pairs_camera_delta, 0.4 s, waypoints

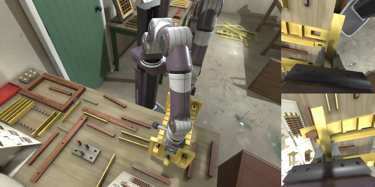R 133 256 668, -2 67 74, 38 -68 63, 22. L 250 47 867, -3 72 69, 37 -64 68, 22. Base. Camera 845, 2 -66 -75

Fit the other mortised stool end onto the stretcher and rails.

R: position x=+0 y=-2 z=-1 rotation rx=+0.1 ry=+0.0 rz=+0.1 grip=-22 | L: position x=-1 y=+3 z=-3 rotation rx=+1.1 ry=+0.9 rz=+0.1 grip=-22
